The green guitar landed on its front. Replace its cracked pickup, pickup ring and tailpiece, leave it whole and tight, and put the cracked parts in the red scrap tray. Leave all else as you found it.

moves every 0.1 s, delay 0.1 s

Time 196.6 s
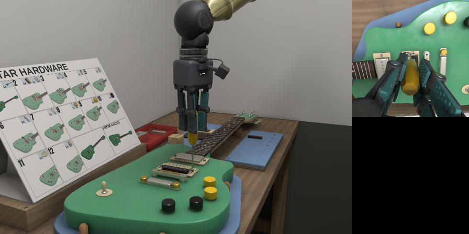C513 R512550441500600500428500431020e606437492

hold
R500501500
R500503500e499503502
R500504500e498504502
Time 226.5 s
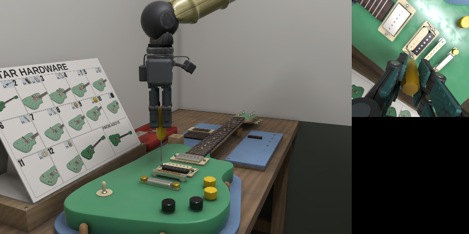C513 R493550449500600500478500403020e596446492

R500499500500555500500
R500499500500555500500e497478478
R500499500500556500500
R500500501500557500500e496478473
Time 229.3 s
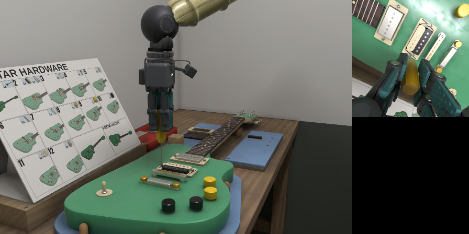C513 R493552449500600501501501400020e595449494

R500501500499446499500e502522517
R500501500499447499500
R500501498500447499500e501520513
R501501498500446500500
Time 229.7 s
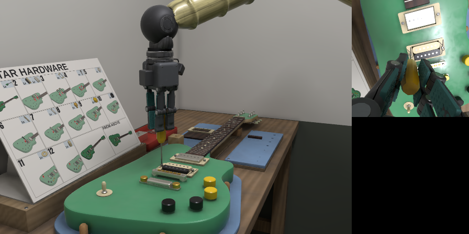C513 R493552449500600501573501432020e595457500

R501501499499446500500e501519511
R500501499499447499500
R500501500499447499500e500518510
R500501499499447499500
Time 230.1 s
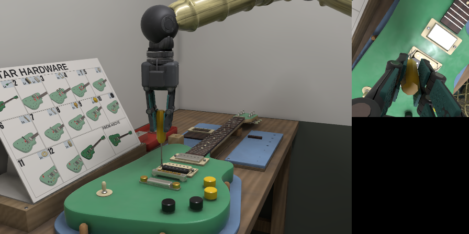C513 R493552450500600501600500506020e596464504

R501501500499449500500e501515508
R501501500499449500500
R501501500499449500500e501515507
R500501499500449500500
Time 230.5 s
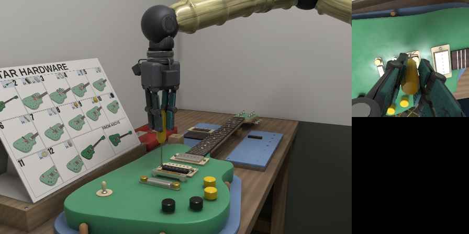C513 R493552450500600500567500574020e596470507

R500501499500449500500e498514505
R500501500500449500500
R500501500500449500500e500513505
R500500500500451500500
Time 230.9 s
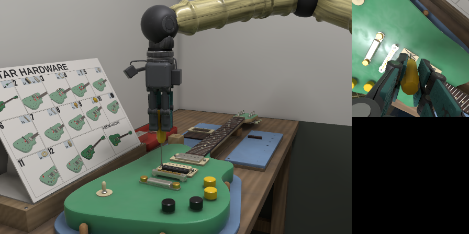C513 R493552450500600500496500600020e596475509

R500498499500469500500
R500494499500493500500
R500493499500520500500e500496499
R500493499500541500500e501492498
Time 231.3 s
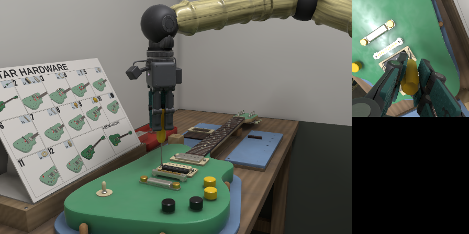C513 R493550450500600500482500598020e596475509

R500498500500550500500e500490496
R500500500500551500500
R500500500500550500500e500489495
R501500500500551500500
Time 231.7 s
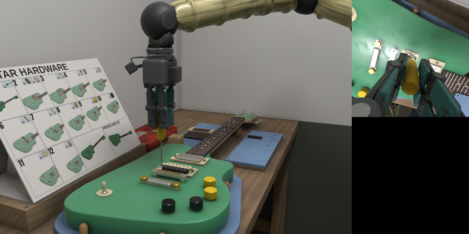C513 R493550450500600500555500584020e596470507

R500499500500552500500e500488495
R500499499500553500500
R500500499500553500500e499487493
R500500498501552500500
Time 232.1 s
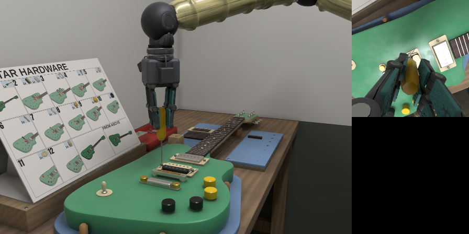C513 R493550450500600500598500519020e596464505

R500499500500552500500e499487492
R500498500500553500500
R501499500500553500500e499485491
R500499499500552500500
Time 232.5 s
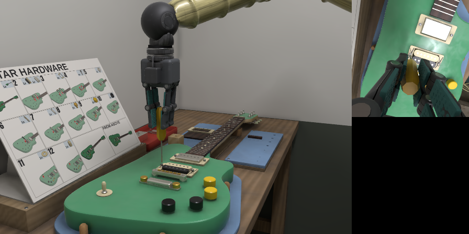C513 R493550450500600500582500442020e596458501

R500499499500552500500e498484489
R500499499500552500500
R501499500500553500500e499483487
R501499499500553500500
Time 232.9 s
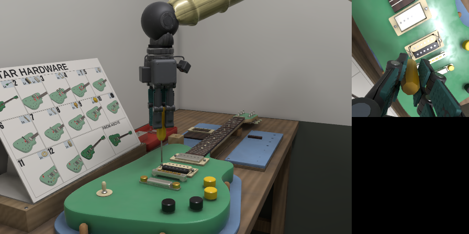C513 R493550450500600500516500401020e596450496

R500500499500553500500e497481484
R499500499500554499500
R499500500500555500500e496479480
R500499501500555500500
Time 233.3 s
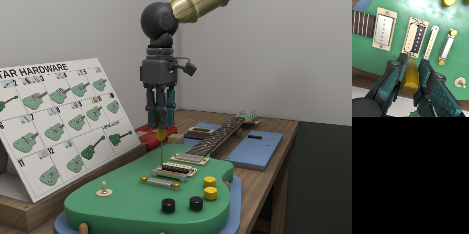C513 R493550449500600500438500421020e595441487

R501499501500556500500e497478475
R500499499501557500500e496478473
R500499498501558500500
R500498499500555500500e494477468
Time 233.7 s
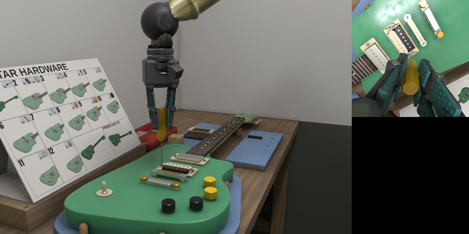C513 R493550450500600500400500496020e593431475

R501499499500536500500
R501500500500513500500
R500500501
hold
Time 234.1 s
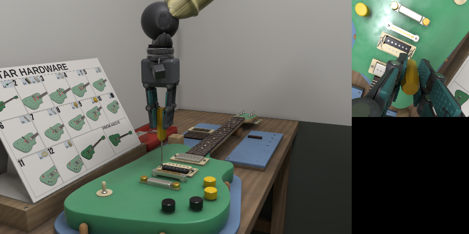C513 R493550450500600500404500528020e592427470

R500499499500501500500
R500501499500509500500
R500503500500517500500e496496491
R500504500500513500500
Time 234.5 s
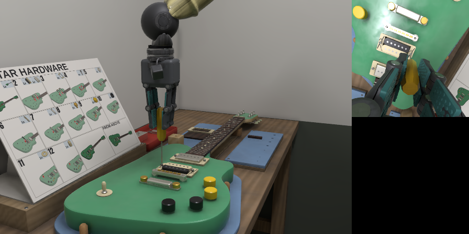C513 R493551450500600500409501541020e592426467

R500504500
R500503500
hold
hold
R500501500500477500500e503509514
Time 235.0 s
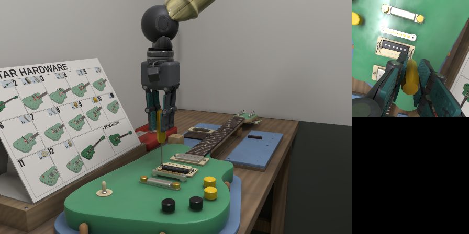C513 R493552450500600500410500544020e591426467

R500501499500453500500e506518529
R501501499500444500500e507523535
R501501500499443500500
R501500499499444500500e506526532
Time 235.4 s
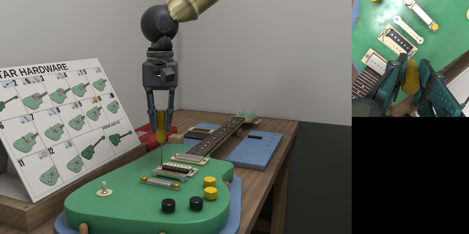C513 R493552449500600501402500479020e593434479

R500500499499444499500
R500500499499443499500e504526527
R500500499499443499500
R501500499499445500500e504525523
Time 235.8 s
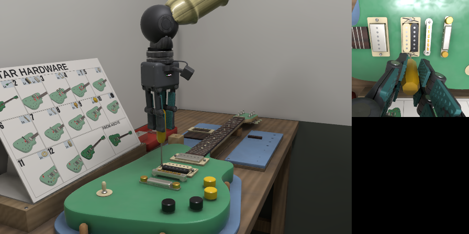C513 R493552449500600501452501413020e595444490

R501500501498446500500
R500500500499446499500e503523519
R500500500499447499500
R500500499500447499500e501519513
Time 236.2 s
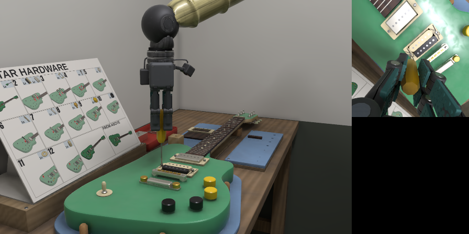C513 R493552450500600501532501405020e596454498

R501500499500446500500
R501500500500446500500e501518511
R501500501499447500500
R500500500500448499500e500516509
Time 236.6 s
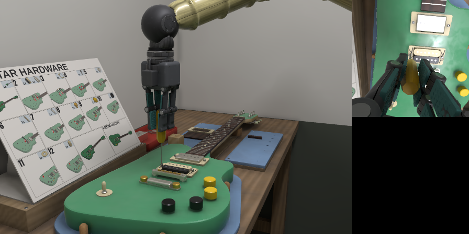C513 R493552450499600500591501458020e596461503

R500500500500448499500
R501500499501448500500e499514507
R501500500500449500500
R501501500500449500500e500513506
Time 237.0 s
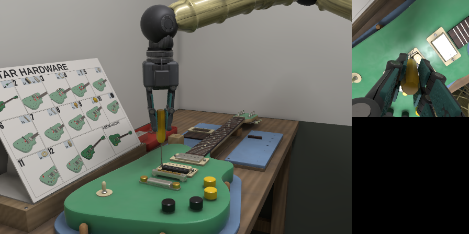C513 R493551450499600500594501535020e596467506

R500501499500449499500
R500501499501449499500e498512504
R500500500500449500500
R501500500500449500500e500512505
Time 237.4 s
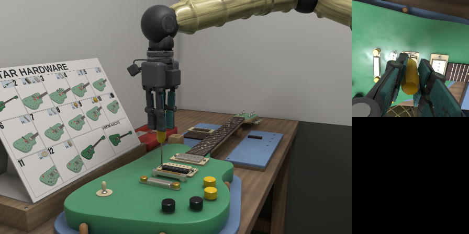C513 R493552450500600500543500590020e596472508

R501500500500449500500
R500500500500449500500e500511504
R499499500500460499500
R500498499501476500500
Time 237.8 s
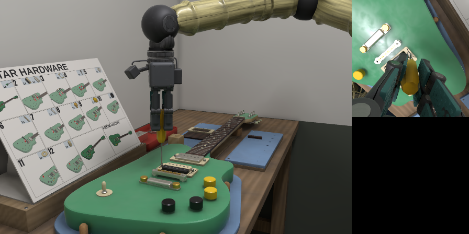C513 R493552450500600499469501595020e596477510

R500498499501492500500
R500497500500504500500
R500497500500507500500
R500497500
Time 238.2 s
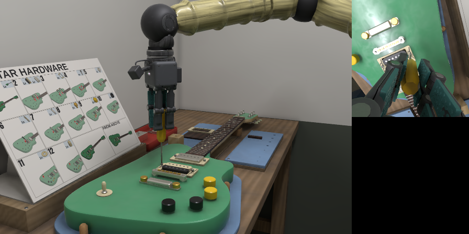C513 R493551450500600499461501592020e596476510

R501498499501515500500e499499499
R501499499500535500500
R500500499500548500500e500492497
R500499499500552500500
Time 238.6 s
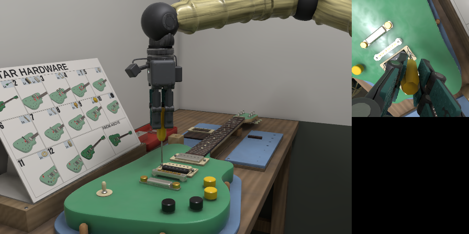C513 R493550450500600500496500600020e596474509

R500499499500552500500e500488495
R499499499500552500500
R500500499500548500500e499490495
R499499499500530500500
